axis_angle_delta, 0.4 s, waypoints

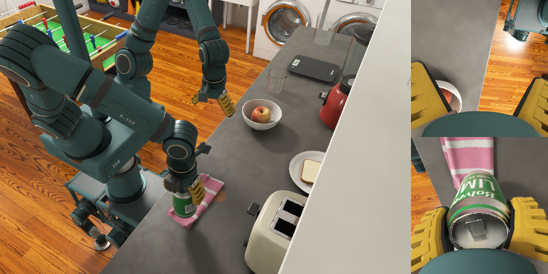R 516 -180 134, 0 -1 -100, 100 -1 0, 60. L 444 106 186, 0 0 -100, -100 1 0, 87. Camera 794 -549 800, -35 61 -71, 87 50 0

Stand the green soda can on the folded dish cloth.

right position: -1.1 6.3 -0.9; rotation: 0.94 0.33 0.12 0.2; gripper: 5.2
left position: 0.0 0.0 0.0; gripper: 8.7
